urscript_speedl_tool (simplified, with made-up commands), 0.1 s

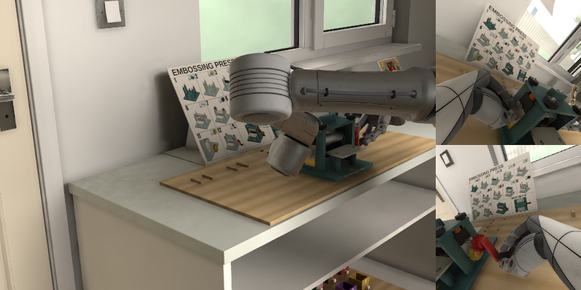R 399 471 1565, -60 60 -52, -68 -4 74, 11, tips 16 36 134, 26 62 135, 7 64 135, -11 47 60. L 209 448 1391, 68 37 63, 68 0 -73, 5, tips 17 -40 134, 25 -61 135, 7 -61 135, -11 -43 71. Base. Camera 1281, -1 29 96, 100 3 0

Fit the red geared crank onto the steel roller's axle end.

right: speedl(in_tool([0.019, 0.002, 0.028, -0.05, 0.22, 0.02]), a=5)
right: rq_move(255)
right: set_thumb([0.000, 0.000, 0.000])
right: set_index([0.000, 0.000, 0.000])
right: set_middle([0.000, 0.000, 0.000])
right: set_ring([0.000, 0.000, 0.000])
left: speedl(in_tool([0.000, 0.000, 0.000, 0.00, 0.00, 0.00]), a=5)
left: rq_move(236)
left: set_thumb([0.000, 0.000, 0.000])
left: set_index([0.000, 0.000, 0.000])
left: set_middle([0.000, 0.000, 0.000])
left: set_ring([0.000, 0.000, 0.000])
set_base([0.000, 0.000, 0.00])
